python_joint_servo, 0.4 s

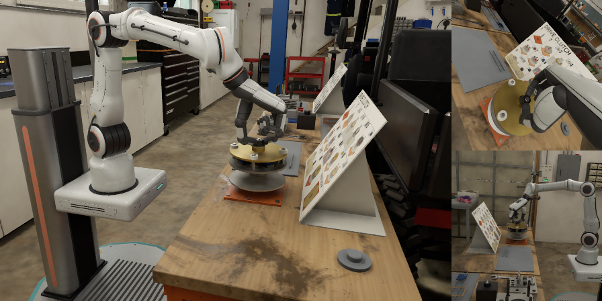R joints 24 4 97 15 72 -88, 596 -102 132, 0 0 -100, 85 53 0, 7, tips 22 46 155, 27 86 157, 9 62 100, -14 58 89, -30 58 80. Torso joints 317. Base. Camera 718 -954 419, -23 91 -33, 97 25 1
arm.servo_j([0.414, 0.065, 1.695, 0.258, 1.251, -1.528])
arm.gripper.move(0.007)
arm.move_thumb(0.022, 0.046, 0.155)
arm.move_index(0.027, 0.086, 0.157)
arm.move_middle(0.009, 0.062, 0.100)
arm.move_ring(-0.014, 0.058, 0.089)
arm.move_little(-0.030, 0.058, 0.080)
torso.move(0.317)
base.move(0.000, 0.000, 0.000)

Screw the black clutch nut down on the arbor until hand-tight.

arm.servo_j([0.414, 0.064, 1.697, 0.260, 1.250, -1.529])
arm.gripper.move(0.015)
arm.move_thumb(0.022, 0.041, 0.155)
arm.move_index(0.027, 0.091, 0.157)
arm.move_middle(0.009, 0.062, 0.099)
